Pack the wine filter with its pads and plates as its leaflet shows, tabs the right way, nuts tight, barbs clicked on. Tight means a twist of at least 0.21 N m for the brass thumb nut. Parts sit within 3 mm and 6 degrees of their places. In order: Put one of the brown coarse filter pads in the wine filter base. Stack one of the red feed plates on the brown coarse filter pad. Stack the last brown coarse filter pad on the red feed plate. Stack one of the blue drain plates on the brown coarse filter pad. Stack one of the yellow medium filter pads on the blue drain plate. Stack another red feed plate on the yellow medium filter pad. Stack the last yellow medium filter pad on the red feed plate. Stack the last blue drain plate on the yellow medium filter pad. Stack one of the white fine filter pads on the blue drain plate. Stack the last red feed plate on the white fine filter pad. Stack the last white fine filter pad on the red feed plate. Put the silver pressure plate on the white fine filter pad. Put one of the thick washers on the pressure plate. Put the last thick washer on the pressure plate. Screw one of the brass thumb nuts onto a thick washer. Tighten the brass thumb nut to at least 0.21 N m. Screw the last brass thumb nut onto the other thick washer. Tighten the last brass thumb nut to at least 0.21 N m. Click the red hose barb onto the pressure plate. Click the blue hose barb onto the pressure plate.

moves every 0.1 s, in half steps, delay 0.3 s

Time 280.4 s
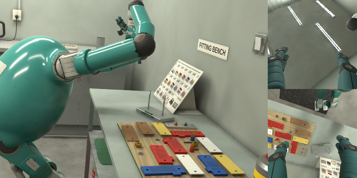C514 R504557647500600500447500585126t500425646i512574647m488574647e514534581 L497520717459422453572505431126t500575645i512426647m488426647e451591740

L447498466544454448500e440434582
L444504468541456439500e435430574
L444514472540460436500e428432569
L446526479540466434500e422432562
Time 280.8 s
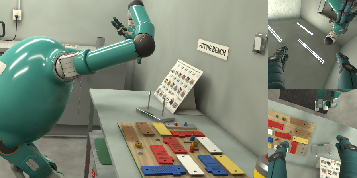C514 R504557647500600500447500585126t500425646i512574647m488574647e514534582 L491524708472453416589519459126t500575645i512426647m488426647e441583760

L447538486540470434500e415436553
L450544491540476436500e410436544
L451552498539480438500e406438537
L457560505539482442500e404450532
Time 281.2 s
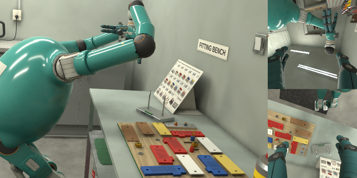C514 R504557647500600500447500585126t500425646i512574647m488574647e514535582 L480530702485492401597481487126t500575645i512426647m488426647e426569774

L466556506535478454500e400450521
L494556504520464482500
L530532501495450518500
L558510501471446547500
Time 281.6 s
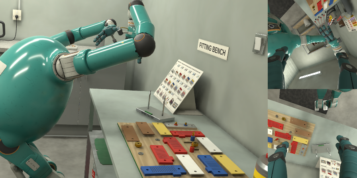C514 R504557647500600500447500585126t500425646i512574647m488574647e514534582 L471542702505524403582443490126t500575645i512426647m488426647e405556783

L569496503456450558500e499510502
L571492506449456560500
L567492509445462558500e514522503
L565492514443464557500e516526502
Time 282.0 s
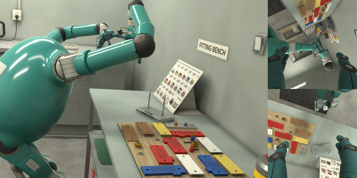C514 R504557647500600500447500585126t500425646i512574647m488574647e514535582 L479548703534520408588460524126t500575645i512426647m488426647e392553785

L563496520442468555500
L562498522440470554500e515524499
L559500525439472552500
L555506530438474549500e515528499
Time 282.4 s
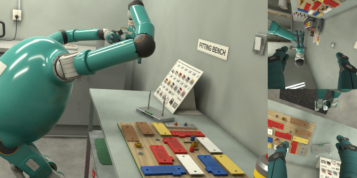C514 R504557647500600500447500585126t500425646i512574647m488574647e514535582 L494546705554503416583515554126t500575645i512426647m488426647e395557785

L553512534437476546500
L549510534436478544500
L546516535437480542500
L544520536438480538500
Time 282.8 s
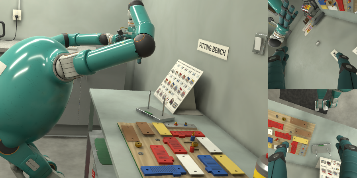C514 R504557647500600500447500585126t500425646i512574647m488574647e514535582 L507546712571492430556567549126t500575645i512426647m488426647e398562785

L541522539437480536500e511530498
L536524540438480534500
L532526538439482530500
L529530537440482528500e510524495
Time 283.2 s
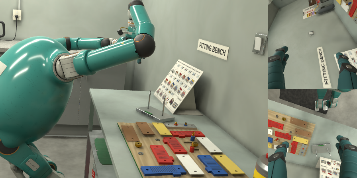C514 R504557647500600500447500585126t500425646i512574647m488574647e514535582 L517549720584486447525596515126t500575645i512426647m488426647e402567785

L526532538441482524500e508520497
L522532537445482521500
L520538538445482521500e508522497
L517534534448482518500e508516497
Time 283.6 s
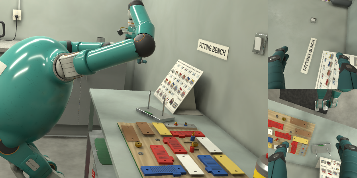C514 R504557647500600500447500585126t500425646i512574647m488574647e514534582 L524555729593486466504596473126t500575645i512426647m488426647e404573784

L513534533451484515500e508516497
L511534532452484514500e506518496
L510534530454484512500
L509534527457484511500e507516494
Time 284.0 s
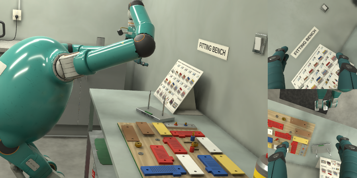C514 R504557647500600500447500585126t500425646i512574647m488574647e514535582 L528563737598490483497577437126t500575645i512426647m488426647e406577783

L507536526458484509500e506512496
L503530525460484508500
L502532522465486508500e503516497
L500526522468486505500e503510497
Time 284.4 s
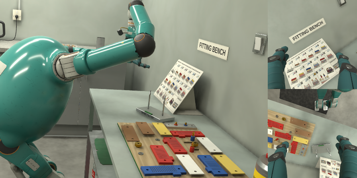C514 R504557647500600500447500585126t500425646i512574647m488574647e514534582 L530570744600495498500552414126t500575645i512426647m488426647e407581782

L499528519470486506500
L499526515473488504500e503510497
L499524515477490504500
L499520513480490503500e503506499
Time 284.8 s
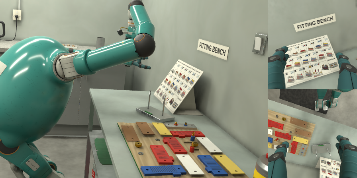C514 R504557647500600500447500585126t500425646i512574647m488574647e514534582 L531577749600501509508528404126t500575645i512426647m488426647e408584781

L498518512482490502500
L498514510484492502500
L499512508487494501500e501504498
L500512506489494500500
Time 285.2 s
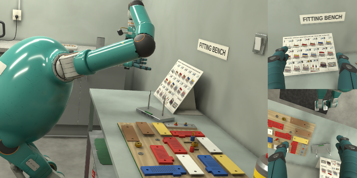C514 R504557647500600500447500585126t500425646i512574647m488574647e514535582 L530582752599505515514513402126t500575645i512426647m488426647e408586781

L499510504491496501500
L499506504
L499502502497498501500
hold
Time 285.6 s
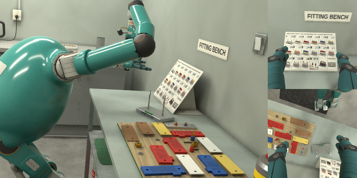C514 R504557647500600500447500585126t500425646i512574647m488574647e514534582 L530585754598508520520502402126t500575645i512426647m488426647e409588780

hold
hold
R501506496500506500500t500501500i500499500m500499500 L497504497500504500500
R501514492500514500500t500503500i500498500m500498500 L495506492500506500500
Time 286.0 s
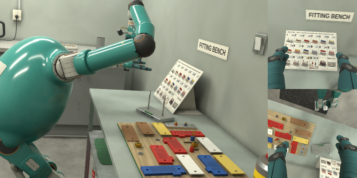C514 R504557647500600500447500585126t500425646i512574647m488574647e514534582 L530585754597509521521500402126t500575645i512426647m488426647e409588780

R502522488500522500500t500505502i500496501m500496501e490502475 L490510487500508500500e485516501
R504528484500528500500t500503500i500497500m500497500 L489512485500512500500
R503530482500532500500t500504501i500497501m500497501 L489516485500514500500e480520501
R503530480500532500500t500511503i500492503m500492503 L489514483501514498500
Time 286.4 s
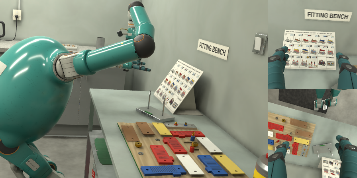C514 R504559646500600500453500588126t500427646i512572647m488572647e514535580 L529586753598509518518500402126t500575645i512426647m488426647e408589780

R503530480500532500500t500501500i500501500m500501500 L488516482500514500500e483520500
R503530480500532500500t500504501i500496501m500496501 L488514482500512500500
R503532480500534500500t500496497i500503498m500503498 L489514483500512500500
R503532480500534500500t500500498i500500498m500500498 L489514483500514500500e483514500
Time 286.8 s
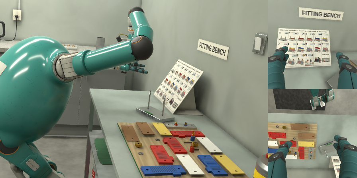C514 R505566641500600500475500597114t500435648i512566649m488566649e511536574 L527590749599509508508500400126t500575645i512426647m488426647e404593781

R501530481500532500500t500501498i500500498m500500498 L488518482500514500500
R500530483500532500500t500504499i500498499m500498499 L488518482500514500500
R503532482500532500500i500496500m500496500 L488518482500514500500e484512498
R503532480500532500500t500503500i500495500m500495500 L488516480500514500500
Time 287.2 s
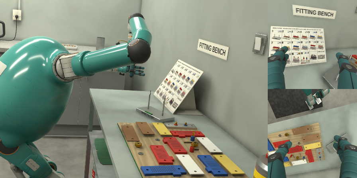C514 R505573637500600500500500600115t500434646i512567647m488567647e509539568 L524593745600509498498500400126t500575645i512426647m488426647e400596781

R503532480500534500500i500495500m500495500 L489516483500514500500
R503532480500534500500t500502500i500496500m500496500 L489516483500514500500e487510499
R503532480500532500500t500502500i500496500m500496500 L489518483500514500500
R503530480500532500500t500502500i500495500m500495500 L489516483500514500500
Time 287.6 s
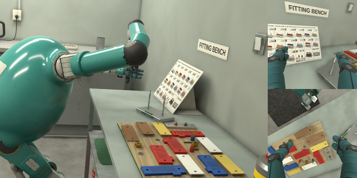C514 R506579633500600500524500597106t500438646i512562647m488562647e506540562 L521596741599509488488500401126t500575645i512426647m488426647e397598780

R503530480500532500500t500502500 L489516483500514500500
R503532480500532500500t500503500i500495500m500495500 L489516483500514500500
R503532480500532500500t500503500i500497500m500497500 L489516483500512500500
R505532482500534500500t500503500i500496500m500496500 L489514483500512500500
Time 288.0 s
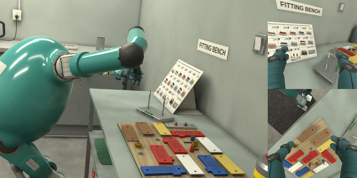C514 R507586629500600500547500588099t500441646i512557647m488557647e502542556 L519600737597509478478500402126t500575645i512426647m488426647e394599781

R505532482500534500500t500503500 L490514481500514500500
R503530482500532500500t500504500i500496500m500496500 L489514483500514500500
R503532482500532500500t500504500 L488516482500514500500
R502532479500532500500t500504500i500496500m500496500 L488516482500514500500
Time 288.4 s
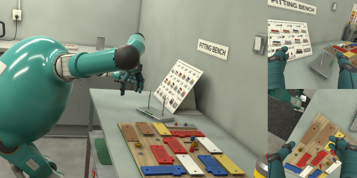C514 R507593625500600500568500573091t500444646i512552647m488552647e498543552 L517603733595509469469500405126t500575645i512426647m488426647e393598781

R503530480500532500500t500503500 L488514482500514500500
R503530480500532500500t500503500i500496500m500496500 L488516480500514500500
R505532481501534498500t500503500 L490516481500514500500
R505532481501532498500t500504500i500496500m500496500 L489516483500514500500
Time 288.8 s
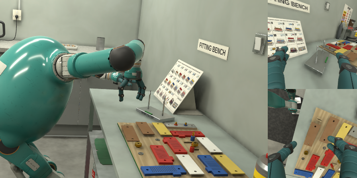C514 R508600620500600500584500555083t500449646i512548647m488548647e494544548 L514607729591509459459500409126t500575645i512426647m488426647e392596782

R505530482500530500500 L489514485500512500500
R502526484500526500500t500503500i500497500m500497500 L488514487500510500500
R501520487500520500500t500503500 L492512488500508500500
R501514492500516500500t500499500i500499500m500499500 L495508492500506500500
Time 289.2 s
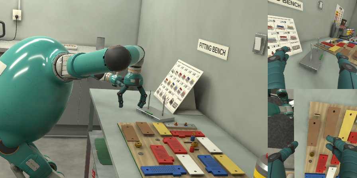C514 R509607616500600500594500533075t500452646i512545647m488545647e490544544 L512610725586509450450500413126t500575645i512426647m488426647e393595783

Rt500506500i500494500m500494500 L498504495500504500500
R501502498t500502500i500499500m500499500
Rt500505500i500497500m500497500
Rt500499500i500502500m500502500
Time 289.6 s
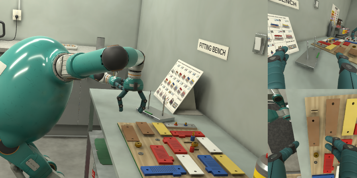C514 R509611614500600500598500519071t500454646i512543647m488543647e488544543 L510612722583509446445500416126t500575645i512426647m488426647e393594783

R501500503
R511508511
R521518523i500502500m500502500
R533530536t500499500
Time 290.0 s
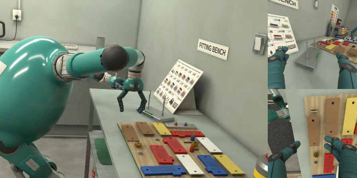C514 R509611614500600500598500519065t500458646i512541647m488541647e488544543 L510612722583509445445500416126t500575645i512426647m488426647e393594783

R543540544
R548544548
R547544550t500499500i500501500m500501500e555520551
R543542551503498499500
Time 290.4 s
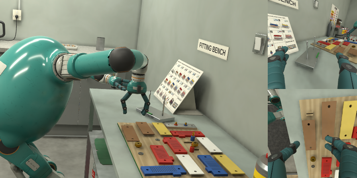C514 R515616620500600500598500519069t500456646i512542647m488542647e494545547 L510612722583509445445500416126t500575645i512426647m488426647e393594783

R541540548
R531534536
R523522524
R513510511
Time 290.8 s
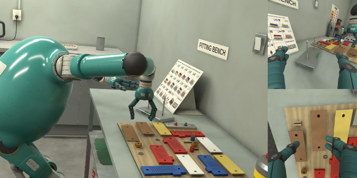C514 R525625631500600500598500520070t500456646i512543647m488543647e506550558 L510612722583509445445500416126t500575645i512426647m488426647e393594783

hold
hold
hold
hold
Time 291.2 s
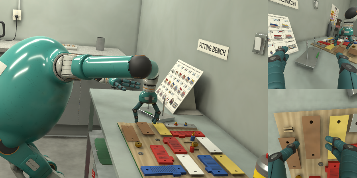C514 R529629635500600501598500520070t500456646i512543647m488543647e511553564 L510612722583509445445500416126t500575645i512426647m488426647e393594783

hold
R500506500
R502510501
R502512501
R500512500498498499500
R500512500t500501500i500499500m500499500
R500512500
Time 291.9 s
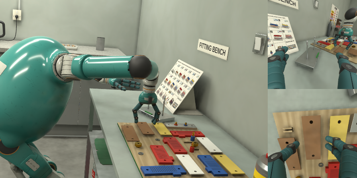C514 R529630635500600501598500520070t500456646i512543647m488543647e512554564 L510612722583509445445500416126t500575645i512426647m488426647e393594783

R500512500
R500514500
R500512500
R500510500
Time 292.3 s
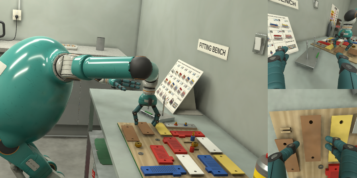C514 R529633635500600500598500521069t500456646i512543647m488543647e512554565 L510612722583509445445500416126t500575645i512426647m488426647e393594783

hold
R502502501
R500502500
hold
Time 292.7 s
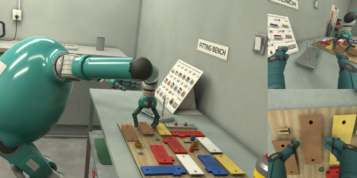C514 R529636635500600500598500521069t500456646i512543647m488543647e513555565 L510612722583509445445500416126t500575645i512426647m488426647e393594783

R500502500
hold
R500502500
R501502498
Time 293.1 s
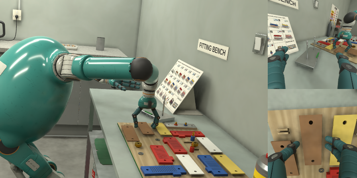C514 R529636635500600500598500521069t500456646i512542647m488542647e513556566 L510612722583509445445500416126t500575645i512426647m488426647e393594783

R501502498
R501502498
R500504500
hold
R500502500
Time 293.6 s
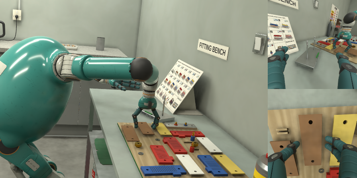C514 R529637635500600500598500521069t500456646i512542647m488542647e513556566 L510612722583509445445500416126t500575645i512426647m488426647e393594783

R500502500
hold
R499502502
R499502502
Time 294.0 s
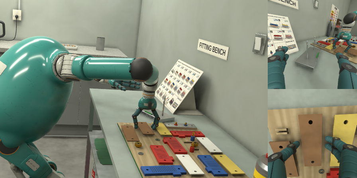C514 R529637635500600500598500521069t500456646i512542647m488542647e513556566 L510612722583509445445500416126t500575645i512426647m488426647e393594783

R500502500
R501504498
hold
R500500500
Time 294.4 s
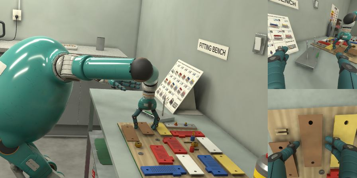C514 R529638635500600500598500521069t500456646i512542647m488542647e513556566 L510612722583509445445500416126t500575645i512426647m488426647e393594783

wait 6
Rt500504500i500496500m500496500
R500498500t500505500i500495500m500495500
Rt500505500i500495500m500495500
Rt500505500i500495500m500495500
Rt500505500i500495500m500495500
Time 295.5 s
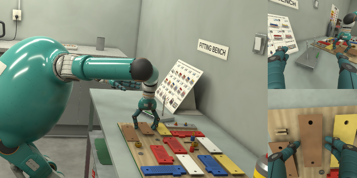C514 R529638635500600500598500521065t500458646i512541647m488541647e513556566 L510612722583509445445500416126t500575645i512426647m488426647e393594783

Rt500505500i500495500m500495500
Rt500501500i500495500m500495500
Rt500503500i500498500m500498500
Rt500507498i500496499m500496499
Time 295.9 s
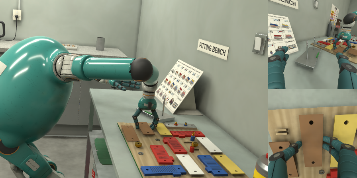C514 R529638635500600500598500521054t500464646i512535647m488535647e513556566 L510612722583509445445500416126t500575645i512426647m488426647e393594783

Rt500512498i500493499m500494499
Rt500512498m500492499
Rt500512498i500491499m500491499
hold
Ri500490498m500490498
hold
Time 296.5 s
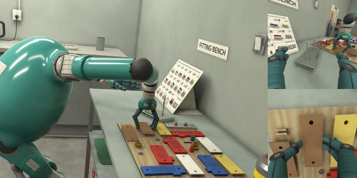C514 R529638635500600500598500521051t500466645i512534647m488534647e513556566 L510612722583509445445500416126t500575645i512426647m488426647e393594783

R500498500
R500486500
R502470501
R501454503
R503444508
R503444520499496502500
R505448532499494502500
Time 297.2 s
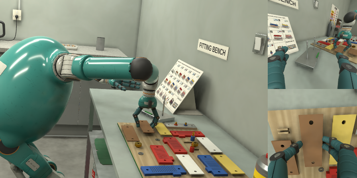C514 R529634635500600500598500521051t500465645i512534647m488533647e513555565 L510612722583509445445500416126t500575645i512426647m488426647e393594783

R507454543500490500500
R507456548500488500500
R504458551500488500500
R505460553500488500500
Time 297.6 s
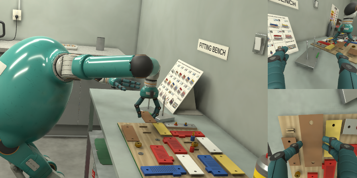C514 R530623639500600500597500523051t500465645i512534647m488533647e513553567 L510612722583509445445500416126t500575645i512426647m488426647e393594783

R506460556500488500500
R509462555500488500500e517488556
R510468557500488500500
R510474562500488500500
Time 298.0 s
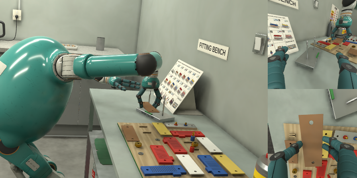C514 R531613650500600500595500532051t500465645i512534647m488533647e518552576 L510612722583509445445500416126t500575645i512426647m488426647e393594783

R510484564500486500500
R510492564500486500500
R510496564500486500500
R509500566501486498500
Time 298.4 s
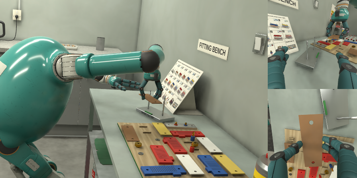C514 R533606662499600500592501540051t500465645i512534646m488533647e521550589 L510612722583509445445500416126t500575645i512426647m488426647e393594783

R507502565501488498500
R507502565500488500500
R507504560500488500500e498500561
R507504554501488498500
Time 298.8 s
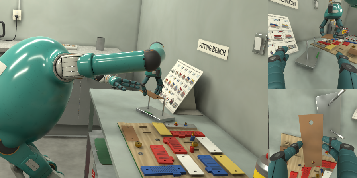C514 R535605676499600499587501550051t500465645i512534646m488533647e523551603 L510612722583509445445500416126t500575645i512426647m488426647e393594783

R505502543503490499500
R501504530
R501502515500498500500
hold
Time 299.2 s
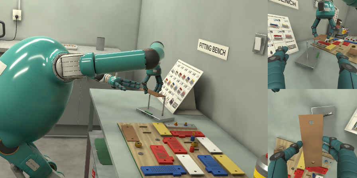C514 R537606690500600499582501557051t500465645i512534646m488533647e523552617 L510612722583508445445500416126t500575645i512426647m488426647e393594783

R500500500
hold
hold
R505502504
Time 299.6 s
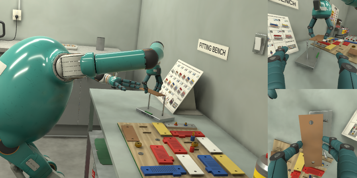C514 R537606694499600499580501560051t500465645i512534646m488533647e522553621 L510612722583509445445500416126t500575645i512426647m488426647e393594783

R513502510
R521502517
R526502521501498498500
R527502523
R527502523
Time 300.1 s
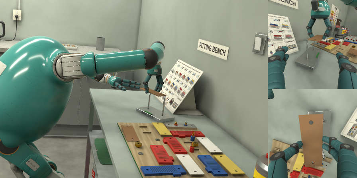C514 R539607695499600499580501560051t500465645i512534646m488533647e522553622 L510612722583509445445500416126t500575645i512426647m488426647e393594783

R521502519
R514502514
hold
hold
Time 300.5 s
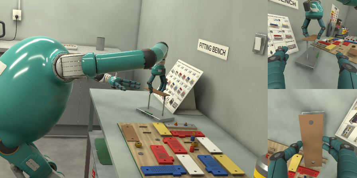C514 R544607699500600500580500560051t500465645i512534646m488533647e521554629 L510612722583509445445500416126t500575645i512426647m488426647e393594783

hold
hold
hold
hold
hold
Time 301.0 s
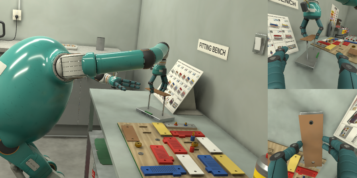C514 R546607701500600500580500560051t500465645i512534646m488533647e520555631 L510612722583509445445500416126t500575645i512426647m488426647e393594783

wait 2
R501502498
R499504497
R498504499502500501500
R500504500
R500506500
R500506500
R500506500
